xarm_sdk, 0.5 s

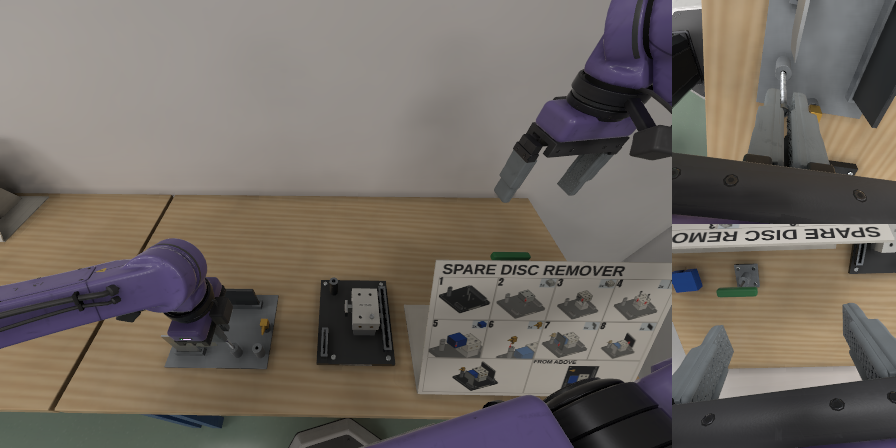R 353 -383 383, 0 0 -100, 10 99 0, 94. L 360 146 136, 0 0 -100, 97 -25 0, 9. Base. Camera 126 -19 659, 63 -16 -76, -24 -97 0
right.set_servo_cartesian([353.1, -382.6, 382.9, 180.0, 0.2, 174.0])
right.set_gripper_position(850)
left.set_servo_cartesian([359.6, 145.9, 135.6, 179.9, 0.0, 75.4])
left.set_gripper_position(80)
base.move(0.0, 0.0, 0.0)

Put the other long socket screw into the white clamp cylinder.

right.set_servo_cartesian([353.0, -383.0, 382.7, 180.0, 0.2, 174.0])
left.set_servo_cartesian([365.7, 105.0, 191.9, 179.9, 0.0, 84.0])
left.set_gripper_position(0)
